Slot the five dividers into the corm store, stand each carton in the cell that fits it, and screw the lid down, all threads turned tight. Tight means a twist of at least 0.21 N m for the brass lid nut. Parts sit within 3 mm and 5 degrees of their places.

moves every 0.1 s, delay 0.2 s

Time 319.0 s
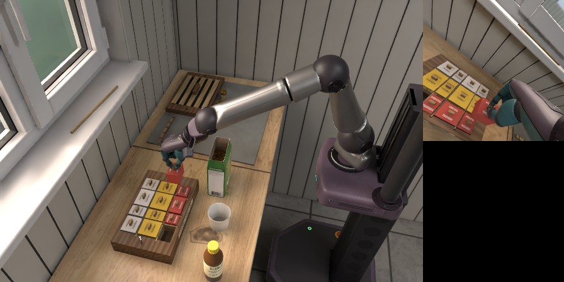C544 R467720447500600500404500528000t515539624i516555625m507545563r490543556l478541551e576634451

R494510420499499501500
R495520430
R496527452
R498526474
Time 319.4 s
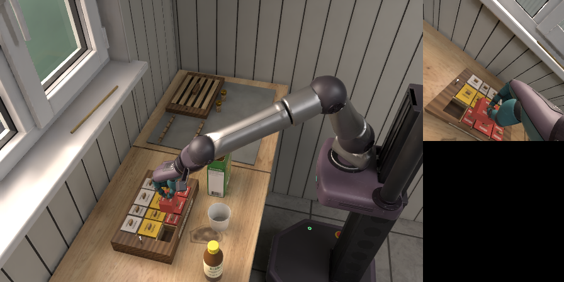C544 R464721418500600501404500527000t515539624i516555625m507545563r490543556l478541551e573641438

R499518491500500500500
hold
hold
hold
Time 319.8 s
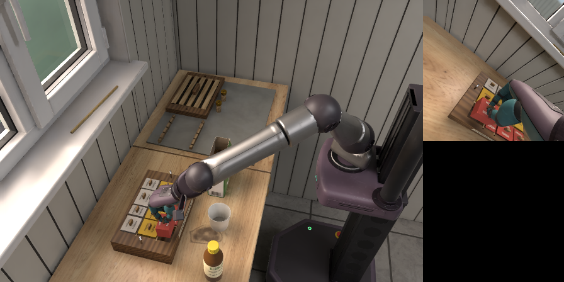C544 R463729406500600500404500526000t515539624i516555625m507545563r490543556l478541551e569649430

hold
hold
hold
R502498502
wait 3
R501499501
